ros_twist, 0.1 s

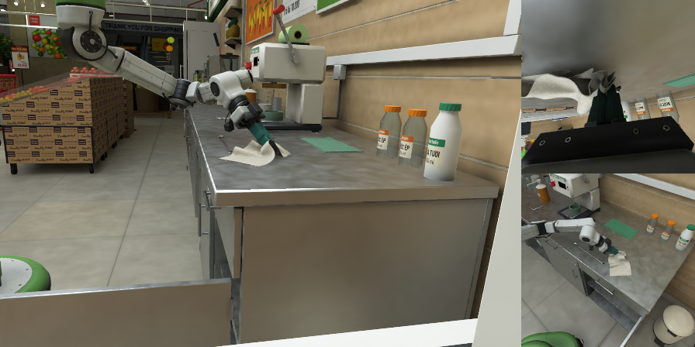R 515 -577 895, 0 -73 -68, 100 0 0, 4. Camera -417 -1153 1075, 82 52 -24, 55 -84 4

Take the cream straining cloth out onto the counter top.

twist: {linear: {x: 0.009, y: 0.002, z: -0.013}, angular: {x: 0.00, y: 0.00, z: 0.00}}
gripper: {position: 0.000}
